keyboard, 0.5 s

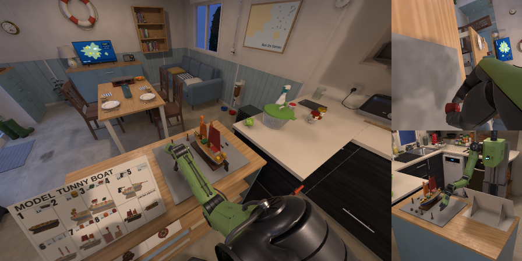R -127 646 547, 24 82 53, -90 -2 45, 6, tips 15 31 124, 16 60 126, 7 44 65, -10 42 57. Base. Head -34 40. Camera 703, 0 64 76, 100 0 0

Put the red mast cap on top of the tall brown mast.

> d57 r89 k1 e10 j1 x6 middle 0 1 0
